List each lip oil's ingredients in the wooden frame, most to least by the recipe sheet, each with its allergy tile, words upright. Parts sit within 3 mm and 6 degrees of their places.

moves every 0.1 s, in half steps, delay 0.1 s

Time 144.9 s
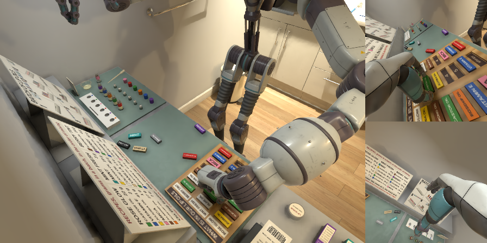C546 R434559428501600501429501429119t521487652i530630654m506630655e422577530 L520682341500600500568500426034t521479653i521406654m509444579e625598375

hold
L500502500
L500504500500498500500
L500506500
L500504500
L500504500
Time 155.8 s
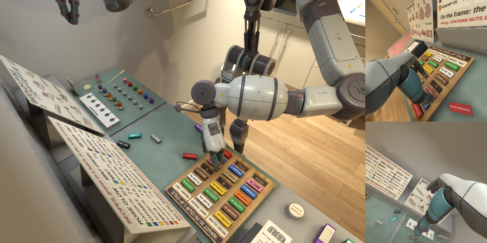C546 R434560428501600501429501429119t521487652i530630654m506630655e422577530 L519673371502600500471501596045t521487653i521397655m509445593e624612380

L394500560502568502500e452498496
L394500560502568502500e452498496
L392498558502566504500e452496498
L392500560502566504500e450494498
L392500560502568504500e448492500
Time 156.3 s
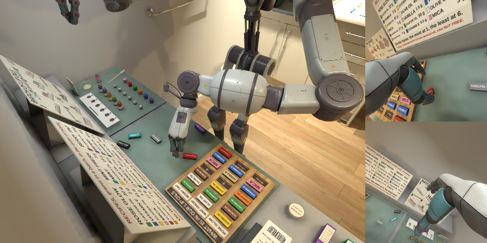C546 R434559428501600501429501429119t521487652i530630654m506630655e422577530 L493673386503600500527499596045t521487653i521397655m509445593e609611379

L394502558502568502500e445492502
L394500558502568502500e441490503
L392500558502568504500e435488504
L394500558502566504500e431486506
L399498554503562504500e428484510
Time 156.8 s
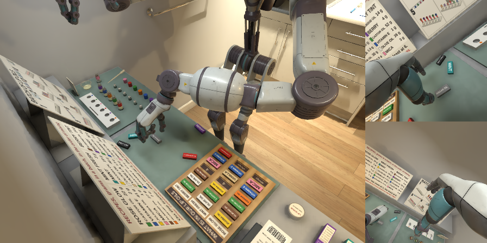C546 R434560428501600501429501429119t521487652i530630654m506630655e422577530 L461673403503600499583499556045t521487653i521397655m509445593e591608380

L414510546504554502500e434490512
L433530534502542502500e448500516
L457544523502526502500e466512516
L476538511502514504500
L494528503
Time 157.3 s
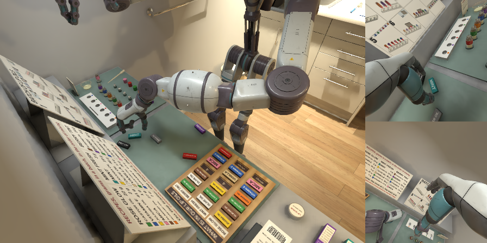C546 R434560428501600501429501429119t521487652i530630654m506630655e422577530 L440678414502600499599498515045t521487653i521397655m509445593e574606383

L500514500
hold
L500502500502500500500
L500502502
hold
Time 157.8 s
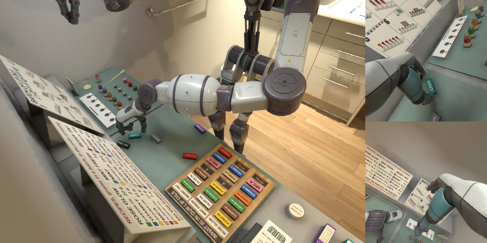C546 R434559428501600501429501429119t521487652i530630654m506630655e422576530 L439682415501600500599499513045t521487653i521397655m509445593e574608384

L500506500
L502516500
L502524502
L500524500
L500518500t500497500i500504500
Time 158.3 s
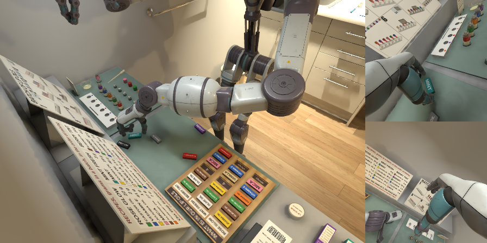C546 R434560428501600501429501429119t521487652i530630654m506630655e422577530 L440685415501600500599499513045t521487653i521397655m509445593e574610385

L500510500t500493500i500507500
Lt500490500i500510500
Lt500491500i500505500
L500500500t500501500i500501500
Lt500498499i501505499m500500499
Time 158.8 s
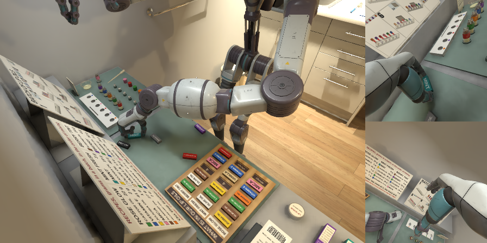C546 R434559428501600501429501429119t521487652i530630654m506630655e422577530 L440688415501600500599499513034t521479653i521404655m509445593e574611386

Lt501492499i502511499m500501496
L500490500t501486498i502514498
L500468500m500500496
L509452493500494500500t501485498i501514498m500500496e508474485
L528448481500480500500m500500496
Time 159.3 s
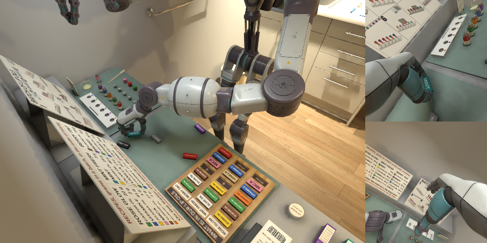C546 R434559427501600501429501429119t521487652i530630654m506630655e422577530 L440683415500600500599500513033t522480653i522407654m509446588e574610385

L555454464500464498500m500500496
L581462447500448498500m500500496
L599472433500434500500e581504483
L608488426500426500500m500500496e580506487
L610498425500424498500e573510493
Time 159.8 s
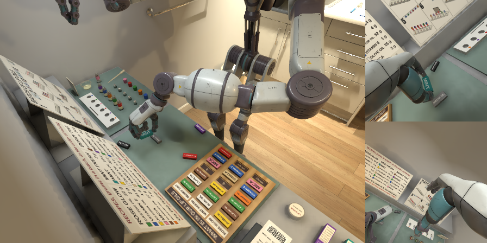C546 R434559427501600501429501429119t521487652i530630654m506630655e422577530 L459673402500600501583500555033t522480653i522407654m509446582e589608380

L612504427498426498500e565512496
L610502427498426498500m500498499e559510499
L610500425498424498500e552506500
L612500425498424496500e548506502
L614504425498424496500e544506503
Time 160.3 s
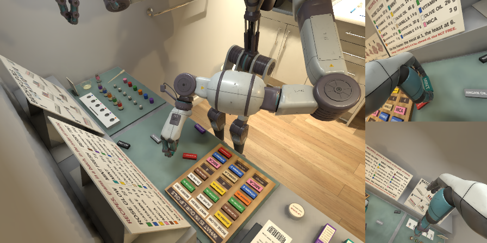C546 R434559428501600501429501429119t521487652i530630654m506630655e422577530 L489673382499600500527500596034t522480653i522407654m509444579e608611379

L612504425498424496500e542504503
L612502425500424496500e540504505
L610502425500424496500e538504505
L605504430500428496500e534502504
L590512438500438496500
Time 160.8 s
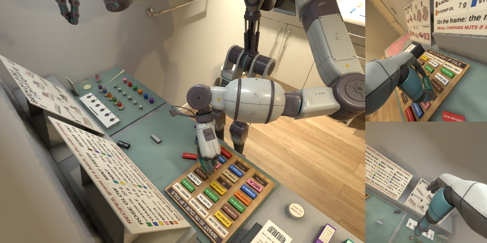C546 R434560428501600501429501429119t521487652i530630654m506630655e422577530 L519673362499600500458499591034t522480653i522407654m509444579e622612380

L568530454500454496500
L546542469498470496500
L524542485498484496500
L509528493500492498500
L502512498
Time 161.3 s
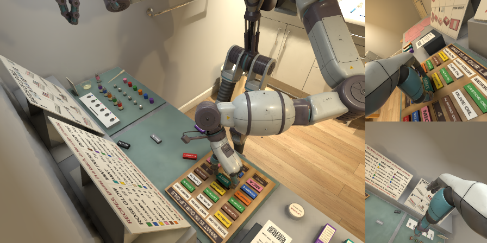C546 R434560427501600501429501429119t521487652i530630654m506630655e422577530 L533681353501600500432500573034t522480653i522407654m509444579e627615382

L500502500
hold
hold
L502502500
L502504500
L502506500
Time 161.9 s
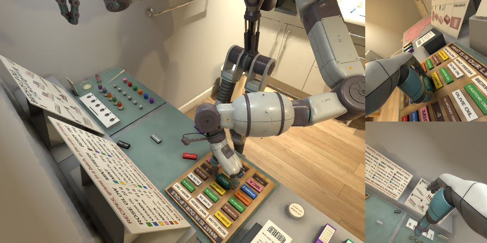C546 R434559428501600501429501429119t521487652i530630654m506630655e422577530 L533682353501600500431500573034t522480653i522407654m509444579e627616382

L500506500
L500506500
L500506500
hold
hold
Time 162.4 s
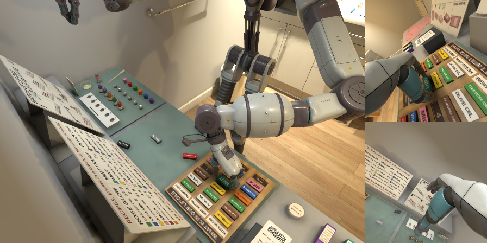C546 R434559428501600501429501429119t521487652i530630654m506630655e422577530 L534683353501600500431500573034t522480653i522407654m509444579e627616383

Lt501489499i501510499
Lt500496500i500504500
Lt500501500i500499500
hold
Lt500501500i500499500
hold
Lt500503500i500497500
Lt500505500i500494500m500501504
Lt500504500i500493500m500502508
L500500500t500501500i500494500m500502509
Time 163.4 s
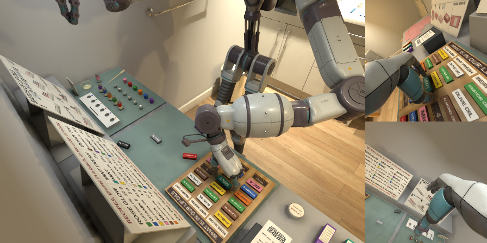C546 R434560428501600501429501429119t521487652i530630654m506630655e422577530 L534683353501600500431500573039t521483653i521403655m509444579e627616383

L500496500m500500508
L500478500i500501500m500500506e501486494
L500460502500502500500t500501500i500501500e503480490
L497456512500516500500e511476489
L492466529500536498500m500500501
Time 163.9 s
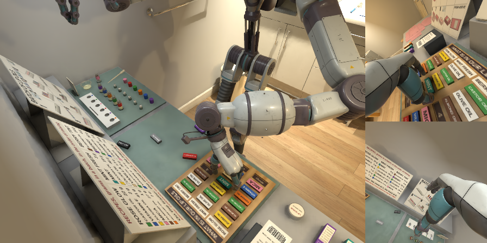C546 R434559427501600501429501429119t521487652i530630654m506630655e422576530 L533679353501600500432500573043t521486653i521398655m509446592e628614382

L488478547500560500500
L483490560500580502500
L483500571500592500500e564462500
L483500575502596502500e568456500
L481498576502598502500e570456504
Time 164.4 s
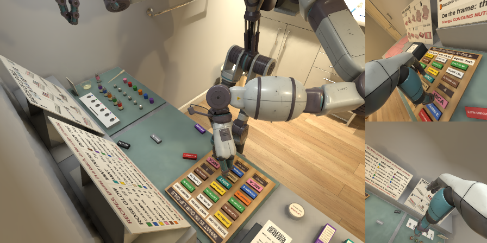C546 R434560428501600501429501429119t521487652i530630654m506630655e422577530 L530674366502600499485501599044t521486653i521398655m509446593e639606380

L481502578502600502500e566460508
L481500576504600502500e562458507
L483502576504600502500e552460506
L481500574504598502500e538462503
L481498572504598502500e522464499
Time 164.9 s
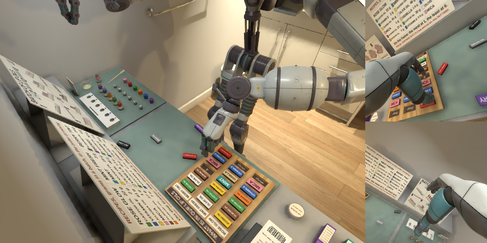C546 R434560428501600501429501429119t521487652i530630654m506630655e422577530 L525674386502600498570500571044t521486653i521398655m509446593e654596381

L482500566504590502500e507470493
L483500558506580503500e491476489
L483500554506576503500e480478485
L484498552504572502500
L484500550504570500500
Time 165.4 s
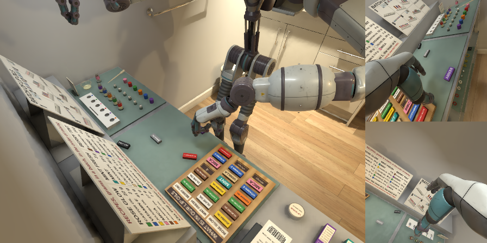C546 R434559428501600501429501429119t521487652i530630654m506630655e422576530 L520674404501600499600499497044t521486653i521398655m509446593e653589379

L484500552502572498500
L484500552502572498500
L484506552502570498500
L487520545502560498500
L490534533502544498500
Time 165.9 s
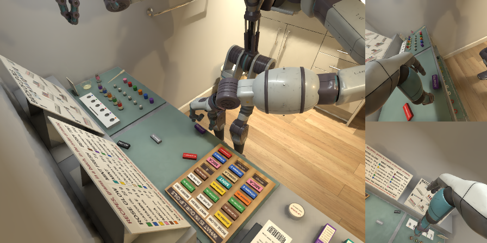C546 R434560428501600501429501429119t521487652i530630654m506630655e422577530 L516674418500600499577499436044t521486653i521398655m509446593e639589375

L494538519502526498500
L497530508502512498500
L500516502
hold
hold
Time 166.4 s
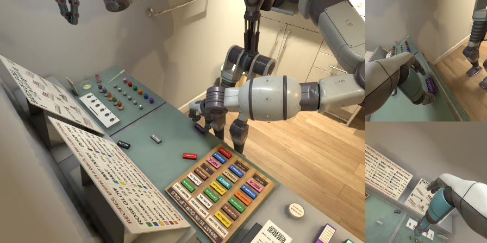C546 R434560427501600501429501429119t521487652i530630654m506630655e422577530 L514682423501600500560499420044t521486653i521398655m509446593e630594374

hold
L500512500
L500522500e494504499
L500524500
L498518500t500498500i500502500
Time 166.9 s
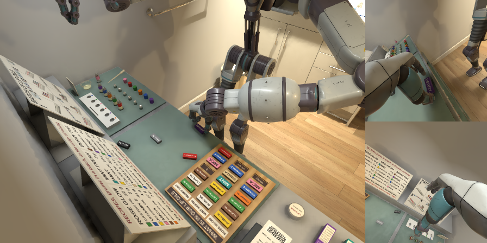C546 R434560428501600501429501429119t521487652i530630654m506630655e422577530 L515685423501600500560499420044t521486653i521398655m509446593e630595374

L500514500t500495500i500505500
L500508500t500491500i500508500
Lt500490500i500505500
Lt500496500i500505500
Lt500500499
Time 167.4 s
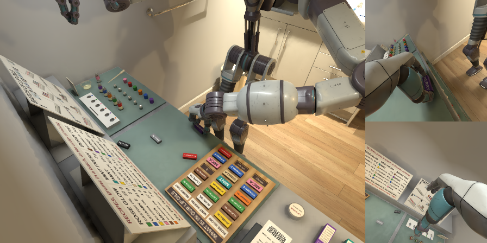C546 R434559428501600501429501429119t521487652i530630654m506630655e422577530 L514688423501600500560499420034t522479653i521404655m509446593e629596375

Lt500495499i501509499m500500497
L500496500t501488498i502513498m500501496
L502478500t501486498i502513498m500500496
L502460498500498500500t501485498i502514498m500500496
L501450490500484500500m500500496
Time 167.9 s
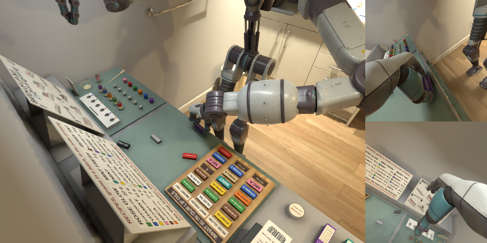C546 R434560427501600501429501429119t521487652i530630654m506630655e422577530 L514686423501600500560499420033t521479653i522406654m509446589e630595374

L500452482500466500500m500500496
L502464468500446500500m500500496e550470504
L503478460500432502500e563490514
L505488458502426502500m500500496e564510520
L507498461502428502500
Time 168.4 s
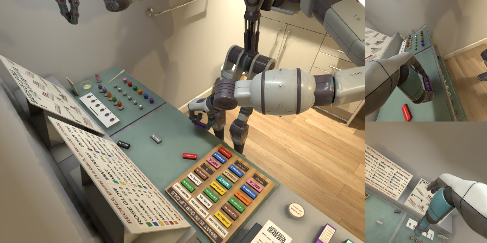C546 R434559428501600501429501429119t521487652i530630654m506630655e422576531 L515675416501600500586499448032t521479653i522406654m509446583e641589375

L503498458500430502500
L501498458498428502500m500498498
L503502456498424500500
L503502454498420500500
L502500448498412500500e491538511
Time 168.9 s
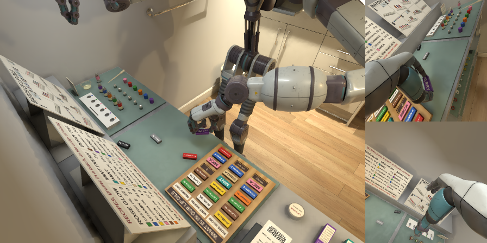C546 R434560428501600501429501429119t521487652i530630654m506630655e422577530 L516675405501600501599499514033t521479653i522406654m509444579e651595380

L503500444496404500500e473544507
L503500440496400500500e455550505
L503504442496400500500e441556503
L503504440496400498500e427558503
L503502442498400496500e416546498
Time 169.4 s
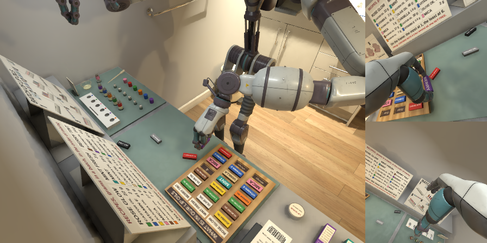C546 R434560428501600501429501429119t521487652i530630654m506630655e422577530 L517674392499600502559499581034t521479653i522406654m509444578e643606382

L505502442498400496500e409542499
L502502446497410496500t502485498e415542506
L503504460497430494500e432538510
L502502470498446496500e445524507
L503502474498452496500e451492492
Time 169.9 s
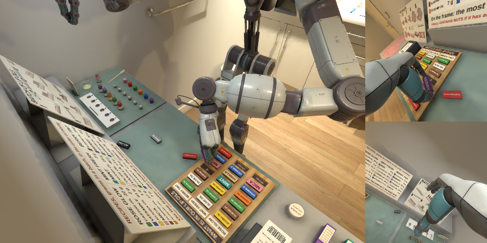C546 R434559427501600501429501429119t521487652i530630654m506630655e422576530 L518674376499600500471499596033t522479653i522406654m509444578e624617383

L503510474500454496500e449458474
L501520474500454496500e451450472
L503532478500464496500e461474485
L499532488500480498500e478498499
L500526498500492500500e492508503
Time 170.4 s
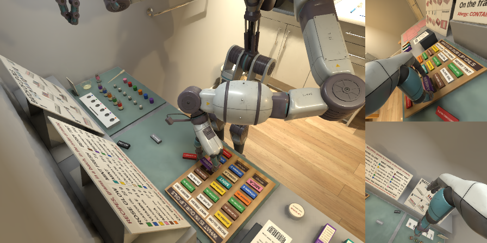C546 R434560427501600501429501429119t521487652i530630654m506630655e422577530 L519678369500600500434501575033t522479653i522406654m509444578e613611379

L502512500500498500500
L502502500
hold
hold
L502504500
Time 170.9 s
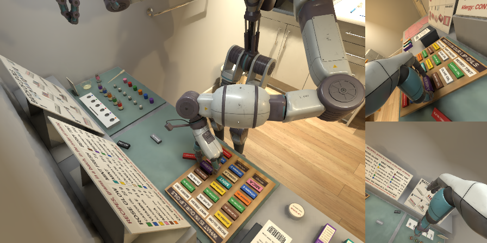C546 R434559428501600501429501429119t521487652i530630654m506630655e422577530 L519682368501600500432501573033t522479653i522406654m509444578e612612379

L504504500500498500500
L502504500
L500506500
L500506500
L500504500
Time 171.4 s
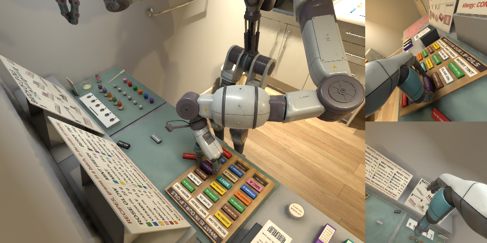C546 R434559428501600501429501429119t521487652i530630654m506630655e422577530 L519683368501600500431501572033t522479653i522406654m509444578e612612379

hold
hold
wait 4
L502498500
hold
L500500500
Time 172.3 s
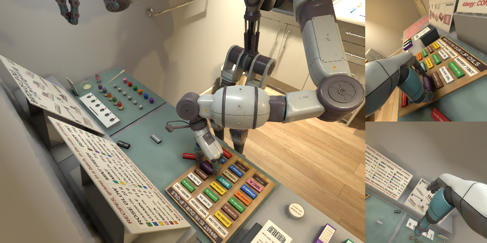C546 R434560427501600501429501429119t521487652i530630654m506630655e422577530 L520683368501600500431501572033t522479653i522406654m509444578e612612380

hold
Lt501493499i501507499
Lt500499500i500501500
Lt500501500i500499500
hold
Lt500501500i500499500
Lt500501500
Lt500505500i500495500m500500501
Lm500501506
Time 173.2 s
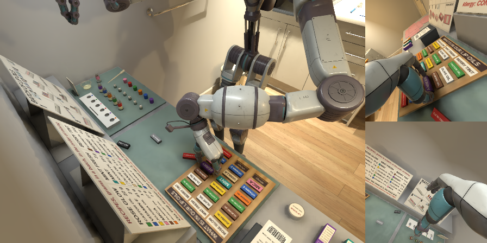C546 R434559428501600501429501429119t521487652i530630654m506630655e422577530 L520683368501600500431501572037t522482653i522404654m509444578e612612380

Lt500502500m500500507
Lm500500507
L500488500m500500507
L500468500m500501506e501478492
L492456503500508500500t500502500i500498500m500501505e496464485
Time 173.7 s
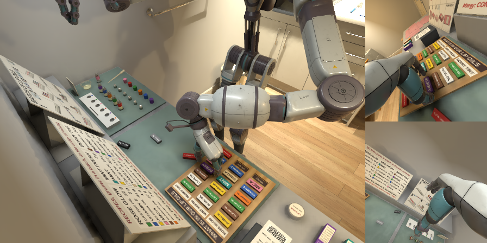C546 R434560427501600501429501429119t521487652i530630654m506630655e422577530 L520682368501600500431501573042t522485653i522399654m509445588e612612379

L473456511500524500500e485448478
L449472522502546498500e474450479
L422484529500568500500e470460484
L403496537500582500500e469472492
L396500542500590500500e472478495
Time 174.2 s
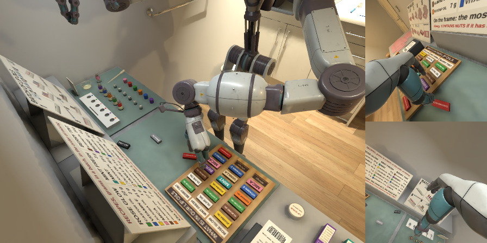C546 R434560427501600501429501429119t521487652i530630654m506630655e422576530 L506673373501600500465501594044t522486653i522398654m509446593e607601375

L392496541502594502500e482488498
L394500544502596504500e486494498
L392500541502596504500e484486496
L392498541502596504500e478480495
L390498541502596504500e470478496
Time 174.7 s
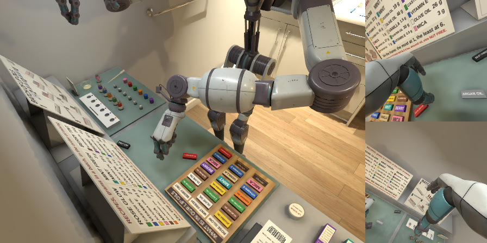C546 R434560428501600501429501429119t521487652i530630654m506630655e422577530 L480674383502600499543499591044t522486653i522398654m509446593e599596374

L392502541503596504500e460478499
L399498538503588504500e449474502
L412498532503578504500e443472503
L420502531503570504500e437474508
L428500526503562504500
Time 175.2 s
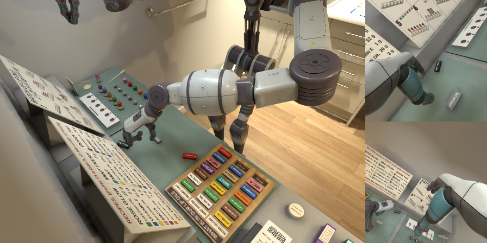C546 R434560428501600501429501429119t521487652i530630654m506630655e422576530 L451674395502600499597498522044t522487653i522398654m509446593e585589374

L433496520502556502500
L439502521502552502500
L441508521502548502500
L446522518502546502500
L456534515502536500500
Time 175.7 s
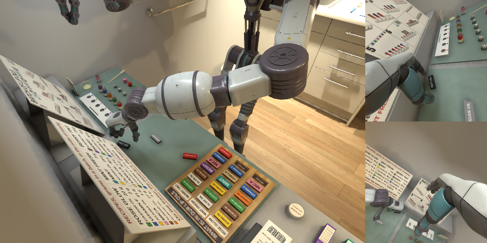C546 R434560428501600501429501429119t521487652i530630654m506630655e422577530 L434674401501600499596499472044t522487653i522398654m509446593e567587380

L475538509500520500500
L490526503500508502500
L500512500
hold
hold
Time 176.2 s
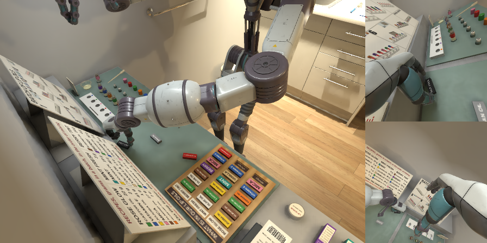C546 R434559427501600501429501429119t521487652i530630654m506630655e422576530 L429681402500600500591500459044t522487653i522398654m509446593e559595386

hold
hold
L498512500500502500500
L498522500
L500526502
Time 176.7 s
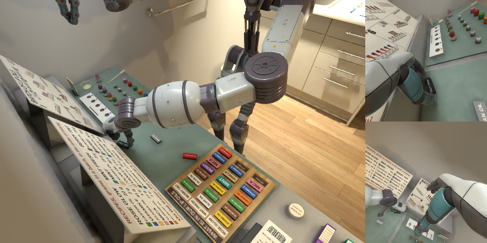C546 R434559428501600501429501429119t521487652i530630654m506630655e422576530 L429683402500600500591500458044t522487653i522398654m509446593e559596386

L500520500t500497500i500502500
L500514498t500494500i500506500
L500510498t500491500i500509500
Lt500495500i500505500
Lt499497500i500505500
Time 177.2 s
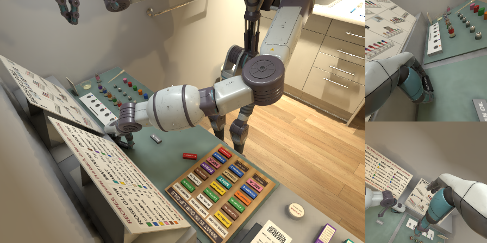C546 R434559428501600501429501429119t521487652i530630654m506630655e422577530 L429687402500600500591500458035t522480653i522404655m509446593e558599388

Lt499497500m500500499
Lt500491499i501509499m500500496
L500496500t502486498i502513498
L500480500m500500496e501480492
L504460498t502485498i502515498m500500496
